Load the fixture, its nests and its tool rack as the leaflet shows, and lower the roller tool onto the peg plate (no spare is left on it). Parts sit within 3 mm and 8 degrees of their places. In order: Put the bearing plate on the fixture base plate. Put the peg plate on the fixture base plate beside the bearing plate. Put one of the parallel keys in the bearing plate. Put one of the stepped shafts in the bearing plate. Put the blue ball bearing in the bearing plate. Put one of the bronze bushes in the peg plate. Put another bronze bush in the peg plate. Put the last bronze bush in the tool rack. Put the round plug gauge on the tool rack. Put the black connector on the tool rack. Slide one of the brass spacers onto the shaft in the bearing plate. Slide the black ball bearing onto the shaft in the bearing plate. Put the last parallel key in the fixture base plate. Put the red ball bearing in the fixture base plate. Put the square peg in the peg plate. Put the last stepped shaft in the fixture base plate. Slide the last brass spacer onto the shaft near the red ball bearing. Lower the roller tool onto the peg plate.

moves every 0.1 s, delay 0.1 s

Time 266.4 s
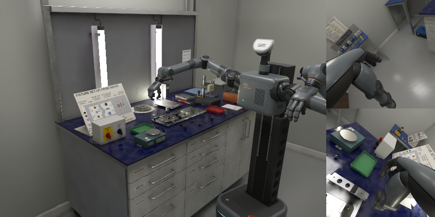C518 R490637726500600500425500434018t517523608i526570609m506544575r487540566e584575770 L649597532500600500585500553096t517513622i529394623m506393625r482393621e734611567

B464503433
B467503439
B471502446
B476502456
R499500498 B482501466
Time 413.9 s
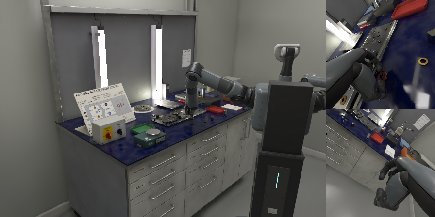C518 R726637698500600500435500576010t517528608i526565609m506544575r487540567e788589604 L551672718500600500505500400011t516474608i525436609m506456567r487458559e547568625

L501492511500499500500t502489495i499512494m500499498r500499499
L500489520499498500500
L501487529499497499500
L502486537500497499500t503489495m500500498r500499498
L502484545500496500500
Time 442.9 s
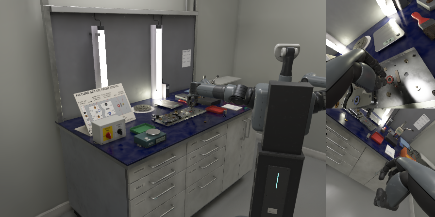C518 R726637698500600500435500576010t517528608i526565609m506544575r487540567e788589604 L560661767497600502586504449001t517463623i524447624m506444625r486457557e556602664

L514510524502508500500
L510508518501506500500
L505505510501504500500
Lt501493498
Lt500494498i500503499m500505498
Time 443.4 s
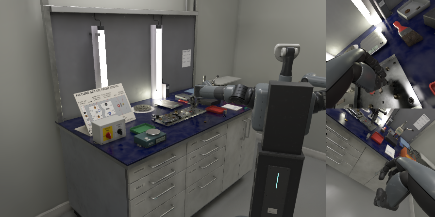C518 R726637698500600500435500576010t517528608i526565609m506544575r487540567e788589604 L566665777497600503579504439001t517463623i524447624m506444625r486457557e564609672

Li500502499
L500501499
L499505499500500493500
L497510498501500486500
L495510498501500484500
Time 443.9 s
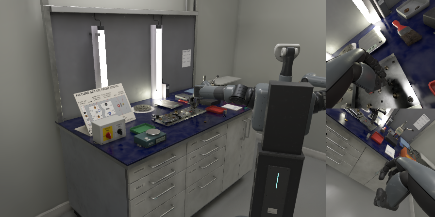C518 R726637698500600500435500576010t517528608i526565609m506544575r487540567e788589604 L566667777504600504579499439002t517464623i524447624m506444625r486457557e563609671

L494508499500500486500t501492497i500503499m500506497e495497496
L496505500500500492500t501491497
L499503500500500497500i500504499
L499502500t500493498i500503499
hold
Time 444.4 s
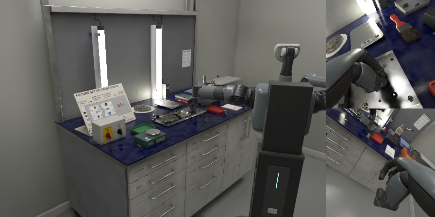C518 R726637698500600500435500576010t517528608i526565609m506544575r487540567e788589604 L565670776520598504578487438001t517463623i524447624m506444625r486457557e561608669

L498501500500500502500
L498501500500500504500
L500501500500499507500t501491498
L502501499500499510500t501490497i500503499
L503501499500500511500
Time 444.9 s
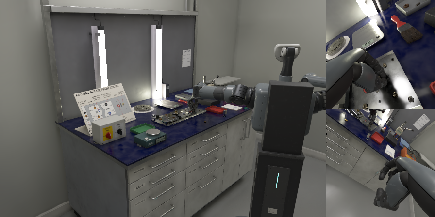C518 R726637698500600500435500576010t517528608i526565609m506544575r487540567e788589604 L565670776513599504579493439001t517464623i524448624m506444624r486457557e561609669

L503502500500500511500t500490497
L503502500500500510500
L502501500500500508500
hold
hold
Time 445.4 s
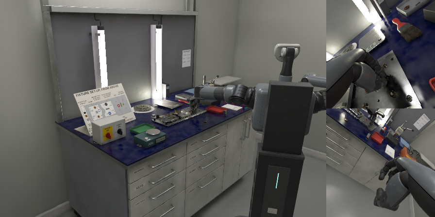C518 R726637698500600500435500576010t517528608i526565609m506544575r487540567e788589604 L566671776496600504579506439001t518464623i524448624m506444624r486457557e564610671

hold
Lt500495499i500502500m500503499
Lt500499500i500501500m500501500
Lt500501500i500499500m500499500
Lt500501500i500498500m500498500
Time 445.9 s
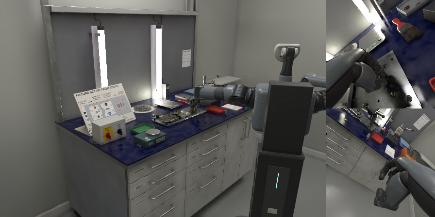C518 R726637698500600500435500576010t517528608i526565609m506544575r487540567e788589604 L566671776496600504579506439003t517465624i524448625m506444625r486457557e564610671

Lt500502500i500497500m500497500
Lt500502500i500496500m500497500
L501500500t500507499i501491499m500493499r500501504
Lt499508499i501490500r500501505
Lt499505500m500496500r500501505
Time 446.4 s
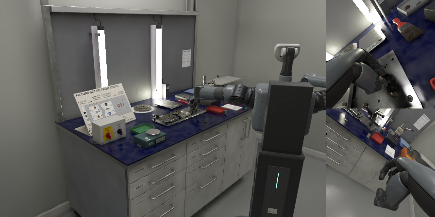C518 R726637698500600500435500576010t517528608i526565609m506544575r487540567e788589604 L565671776496600504579506439014t518470623i525441624m506438624r487458558e564611671

Lt499500501r500501505
Lr500501504
Lt500498500r500501504
L500497500
L500492500
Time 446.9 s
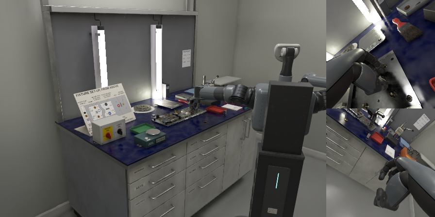C518 R726637698500600500435500576010t517528608i526565609m506544575r487540567e788589604 L566671776496600504579506439020t517471624i525435624m506435625r487459566e564611671

L500486500
L500482500
L500485500
hold
L499498499
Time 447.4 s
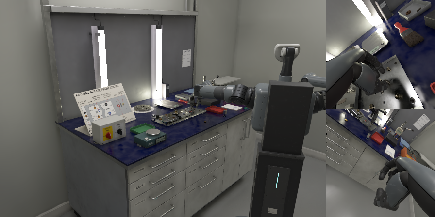C518 R726637698500600500435500576010t517528608i526565609m506544575r487540567e788589604 L566664776496600504579506439020t517471624i525435624m506435625r487459566e563608671

hold
hold
Lt500501500i500498501
Lt500510502i501488503m500507494
Lt500524502i503474502m500518477
Lt500535499i503469499m500520462
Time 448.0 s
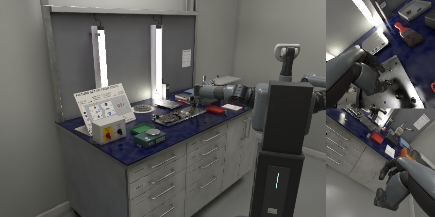C518 R726637698500600500435500576010t517528608i526565609m506544575r487540567e788589604 L565663776496600504579506439026t517476625i526428627m506439621r487459566e563608671

Lt501529497i503472496m500512464
Lt501521496m500505476
L500500500i501492498m500501489
Lt500505499m500501494
Lm500499496
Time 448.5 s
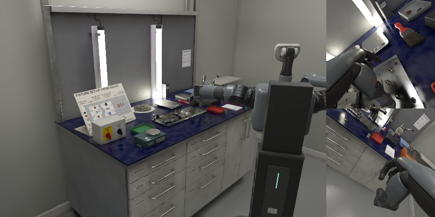C518 R726637698500600500435500576010t517528608i526565609m506544575r487540567e788589604 L565664776496600504579506439070t517512622i529395623m506457578r487459566e563608671

hold
hold
L501497491500503500500t500495502i499511502
L503495481500506500500t499489502i498516501
L504493471500509499500i499515498
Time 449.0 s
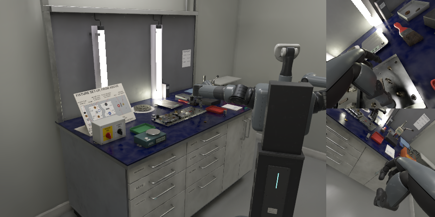C518 R726637698500600500435500576010t517528608i526565609m506544575r487540567e788589604 L566663774496600504577506437066t517511623i528400625m506456575r487459566e561607670

L505495463499512499500t499489500i499511492
L507497455498514499500t500491496i499511486e475468465
L509501449498516499500t500490492i499511487e478460461
L511504447498517498500t501488486i499511492e484456461
L511507446498517498500t500489487i499511497
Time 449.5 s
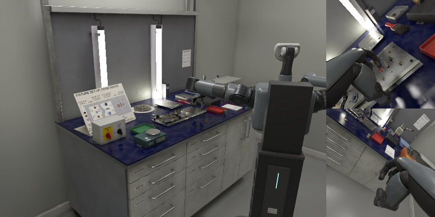C518 R726637698500600500435500576010t517528608i526565609m506544575r487540567e788588604 L570662752497600504559505420037t517493619i527423610m506456575r487459566e548593653

L510508447498516498500t500490491i499506499
L509511447497516498500t500490496i500505499
L509514450497515499500t500498499i500503499
L508515454498514499500t501500499i500505499m500500498r500500499
L506515463499512499500t500498500i500500501m500500499r500500501
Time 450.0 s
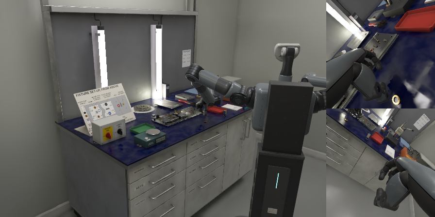C518 R726637698500600500435500576010t517528608i526565609m506544575r487540567e788588604 L575667725499600502533502406019t517480608i526432608m506456575r487459566e547571636

L504513473499509499500i500499501
L502509485t500496500m500500501
L501504495499501499500t500499500i500501500r500501500
Lt500498500i500499500
hold
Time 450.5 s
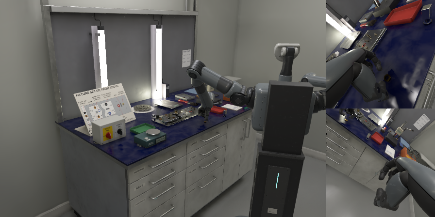C518 R726637698500600500435500576010t517528608i526565609m506544575r487540567e788588604 L577672715500600500523501403016t517477608i526433609m506456575r487460567e549565632

L499501500i500499500
L500507501
L501513502499500499500
L501513502
L500509502
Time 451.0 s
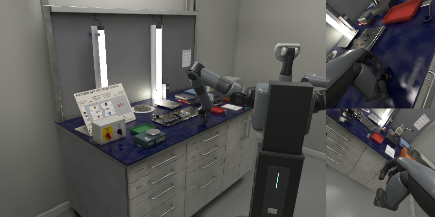C518 R726637698500600500435500576010t517528608i526565609m506544575r487540567e788588604 L577676716501600499523499403015t517475608i526432609m506456575r487460567e548568633

L500506500
L500503499
L500501500
hold
hold
hold
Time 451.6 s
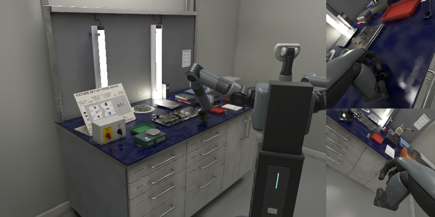C518 R726637698500600500435500576010t517528608i526565609m506544575r487540567e788588604 L577678716500600499523499403015t517475608i526432609m506456575r487460567e547571635

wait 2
Lt500495500i500505500
hold
Lt500496500i500505500
Li500505500
Lt500499500i500505500
Lt500499500i500505500
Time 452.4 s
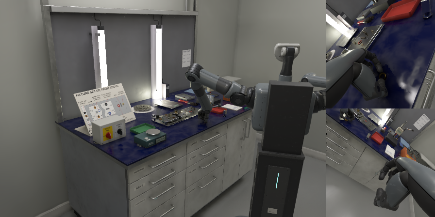C518 R726637698500600500435500576010t517528608i526565609m506544575r487540567e788588604 L577678716500600499523499403007t518471608i525437609m506456575r487460567e547571635

Lt500498500i500505500
Lt500500499i500502499
Lt501496498i500504497m500500497r500499498
Lt501492496i499507495r500500497
L500499500t501491496m500500497
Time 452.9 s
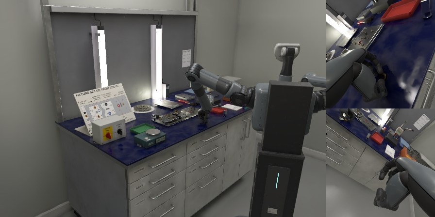C518 R726637698500600500435500576010t517528608i526565609m506544575r487540567e788588604 L577678716500600499523499403006t517471608i525441609m506456574r487460566e547571635

L500497500t501489496i499509496m500500497r500500497
L500493500m500500497r500500497
L500491500m500500497r500500497
L500489499i499510495m500500497r500500497
L501487499
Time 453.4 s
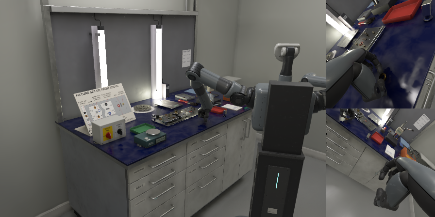C518 R726637698500600500435500576010t517528608i526565609m506544575r487540567e788588604 L577675716501600499523499403005t517470608i525441610m506456569r487460561e548569634

L500489500m500500497r500499497
hold
Lm500500497r500499498
hold
hold
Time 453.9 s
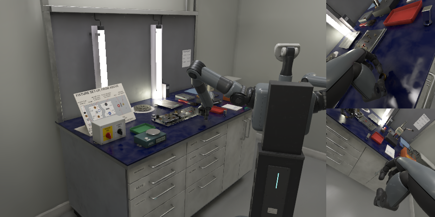C518 R726637698500600500435500576010t517528608i526565609m506544575r487540567e788588604 L577672716501600499523499403005t516470608i525441610m506456565r487459558e549566632

Lm500499499r500499499
L500499501
L498495508500501500500
L496491517
L495488525500501500500
L493487533501502500500
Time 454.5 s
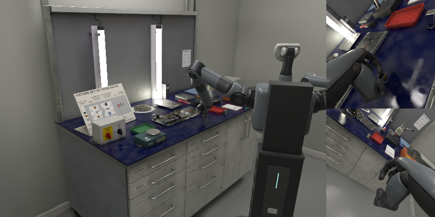C518 R726637698500600500435500576010t517528608i526565609m506544575r487540567e788588604 L576669721501600499522499402006t516470608i525441610m506455564r487458557e549566633

L491487542501503500500
L490488548500503500500
L490490551500503500500
L489492553501503500500
L489493553501503500500
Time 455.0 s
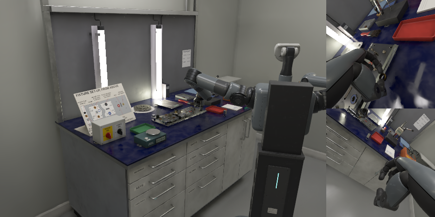C518 R726637698500600500435500576010t517528608i526565609m506544575r487540567e788588604 L571663745502600499517499401006t516470608i525441610m506455564r487458557e546578641

L489495553501503500500
L490499551501503500500e513535534
L492503549502503500500
L493505540502503501500
L494506528
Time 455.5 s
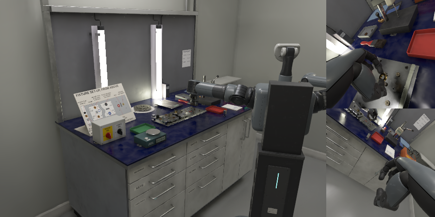C518 R726637698500600500435500576010t517528608i526565609m506544575r487540567e788589604 L566662771504600499511499401006t516470608i525441610m506455564r487458557e551598658

L496504515
L497501504t503489495r500499500
hold
hold
L499506499503500504500
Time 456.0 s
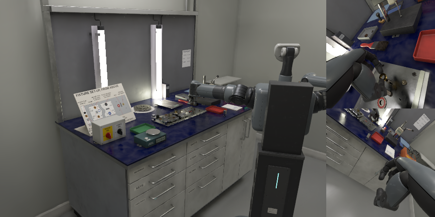C518 R726637698500600500435500576010t517528608i526565609m506544575r487540567e788589604 L564664777503600500511500401006t517470608i525441610m506455564r486457557e556603664

L499511499506500508500
L500512499505500507500
L500509499504500504500
L501509498506500505500
L501507498508500507500
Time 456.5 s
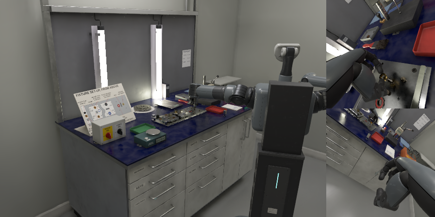C518 R726637698500600500435500576010t517528608i526565609m506544575r487540567e788589604 L564669777492599508510509401006t517471608i525441610m506455564r486457557e554605662

L502507498506500505500
L501506498503500503500
L501504500
L499503501
L498502501499500499500
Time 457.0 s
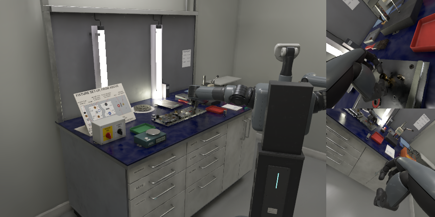C518 R726637698500600500435500576010t517528608i526565609m506544575r487540567e788589604 L564671776485598515509517402006t517470608i525441610m506455564r486457557e553607660

L498503501497500497500
L498503502495500495500
L499502502493500494500
L499503501493500494500
L498503500494500495500
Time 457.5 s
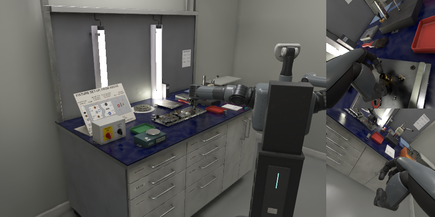C518 R726637698500600500435500576010t517528608i526565609m506544575r487540567e788589604 L564671777493599508510508401006t517471608i525441610m506455564r486457557e554607662

L499503500495500496500
hold
L500503500498500499500
hold
hold
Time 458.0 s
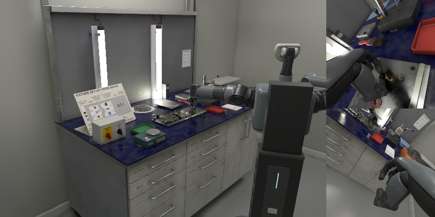C518 R726637698500600500435500576010t517528608i526565609m506544575r487540567e788589604 L564672777498600502510502401006t517471608i525441609m506455564r486457557e556606664

L500500500
L500498500
L500497500
hold
hold
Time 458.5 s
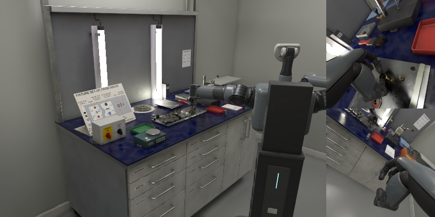C518 R726637698500600500435500576010t517528608i526565609m506544575r487540567e788589604 L564671777498600501510501401006t517471608i525441610m506455564r486457557e556606664

hold
hold
hold
L500499501
hold
hold
